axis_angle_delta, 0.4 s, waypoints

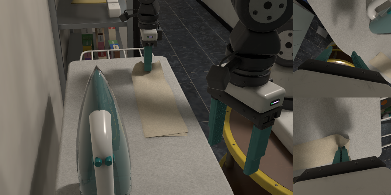R 429 -433 910, 0 0 -100, -5 -100 0, 3. L 380 181 1041, 0 0 -100, 39 -92 0, 76. Camera 595 588 1411, -14 -84 -52, -99 15 1

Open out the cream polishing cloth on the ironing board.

right position: 0.0 0.0 -0.2; rotation: -0.85 0.47 0.25 0.2; gripper: 0.0
left position: 0.0 0.0 0.0; rotation: 0.05 -0.09 0.99 0.3
